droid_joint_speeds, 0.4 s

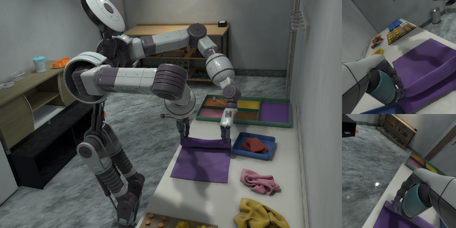R joints 117 27 -136 127 39 -18 44, 415 50 103, 0 1 -100, 6 100 1, 0, tips 22 51 151, 30 71 154, 6 67 152. L joints 114 31 -130 93 -37 30 108, 654 35 105, 0 -1 -100, 5 100 -1, 0, tips 22 -49 152, 29 -69 155, 6 -67 153. Torso joints 530. Base. Camera 716 -1452 1024, -21 87 -45, 98 20 -7

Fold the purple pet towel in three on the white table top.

[0.00, 0.17, -0.14, 0.03, -0.08, 0.09, -0.11, 1.00, 0.000, 0.000, 0.000, 0.000, 0.000, 0.000, 0.000, 0.000, 0.000, -0.06, -0.18, 0.01, -0.08, 0.01, -0.09, 0.07, 1.00, 0.000, 0.000, 0.000, 0.000, 0.000, 0.000, 0.000, 0.000, 0.000, 0.000, 0.000, 0.000, 0.000]
